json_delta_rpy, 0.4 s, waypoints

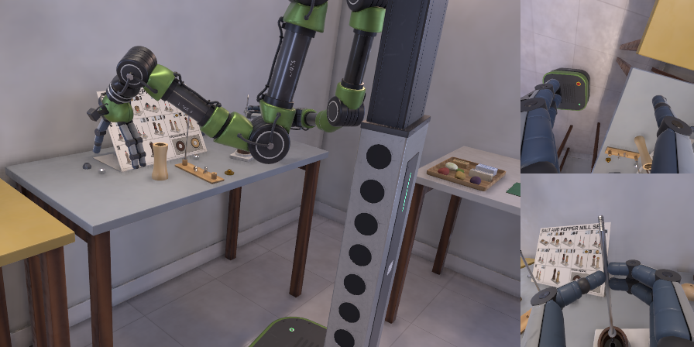R 576 -350 198, 98 18 2, 17 -98 2, 2, tips 0 -11 129, 12 9 130, -12 8 130. L 438 448 230, 0 0 -100, 100 0 0, 126, tips 0 75 145, 12 -74 147, -12 -74 147. Base. Camera -392 1192 605, 46 -82 -35, -85 -52 9

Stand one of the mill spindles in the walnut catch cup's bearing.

{"right": {"position": {"x": -1.3, "y": 0.0, "z": -7.4}, "rotation": {"roll": -0.1, "pitch": 0.0, "yaw": 0.2}, "grip": 0.00, "thumb": {"thumb_x": 0.0, "thumb_y": 3.4, "thumb_z": -1.6}, "index": {"index_x": 0.0, "index_y": -2.6, "index_z": -0.7}, "middle": {"middle_x": 0.0, "middle_y": -2.6, "middle_z": -0.7}}, "left": {"position": {"x": 0.3, "y": -0.3, "z": 0.1}}, "base": {"forward": -0.2, "left": 0.1, "turn_left": 0.0}}
